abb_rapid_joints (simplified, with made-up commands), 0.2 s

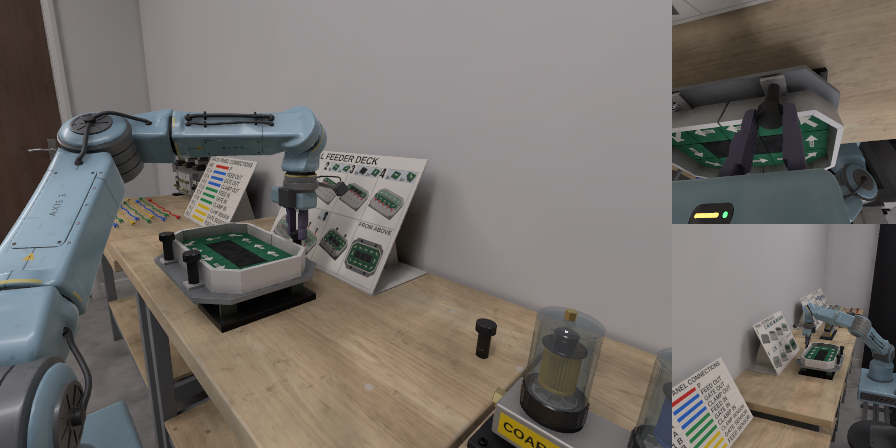R joints -69 56 -96 96 20 112 113, 515 171 118, 0 0 -100, 3 -100 0, 26. Torso joints 381. Base. Camera 124 -380 315, 64 73 -26, 75 -66 2
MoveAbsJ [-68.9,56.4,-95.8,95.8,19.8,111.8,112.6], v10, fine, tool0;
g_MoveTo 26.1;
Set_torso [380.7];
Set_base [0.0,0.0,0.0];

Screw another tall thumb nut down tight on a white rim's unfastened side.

MoveAbsJ [-69.0,62.4,-102.5,96.9,19.4,120.6,130.5], v150, fine, tool0;
g_MoveTo 0.0;
